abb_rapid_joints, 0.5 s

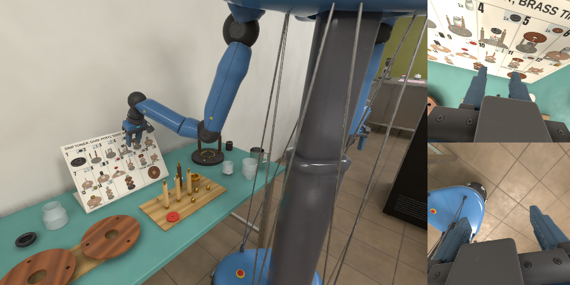R joints 47 -6 113 0 -107 -47, 296 -446 174, 0 0 -100, 0 -100 0, 94. L joints 69 11 103 9 -94 -21, 289 657 241, 26 26 -93, 71 -70 0, 37. Torso joints 759. Base. Camera -677 364 662, 91 -8 -41, -8 -100 1
T_ROB_R: MoveAbsJ [46.9,-5.7,113.1,0.0,-107.3,-46.8], vmax, fine, tool0;
T_ROB_R: g_MoveTo 94.0;
T_ROB_L: MoveAbsJ [68.7,11.0,103.0,8.6,-93.7,-21.3], vmax, fine, tool0;
T_ROB_L: g_MoveTo 37.0;
Set_torso [758.8];
Set_base [0.0,0.0,0.0];

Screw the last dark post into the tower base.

T_ROB_R: MoveAbsJ [47.0,-5.8,113.2,0.0,-107.3,-46.9], vmax, fine, tool0;
T_ROB_L: MoveAbsJ [68.6,10.7,103.3,8.3,-93.6,-20.9], vmax, fine, tool0;
Set_base [-33.8,47.4,6.2];
